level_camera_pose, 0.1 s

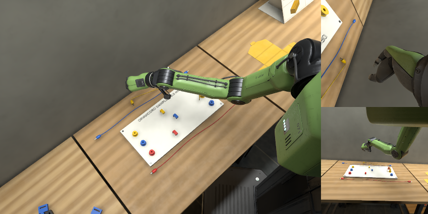R -183 944 684, -29 68 67, -94 -7 -33, 16, tips 15 25 125, 16 69 126, 6 43 74, -10 40 66. Base. Camera 1104, -6 86 50, 100 6 0
R454736421471568567406493467016t500500500i500500500m500500500r500500500 B500500500

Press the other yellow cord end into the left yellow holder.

R449733415471568567408499461016i500501500m499500500r500500499
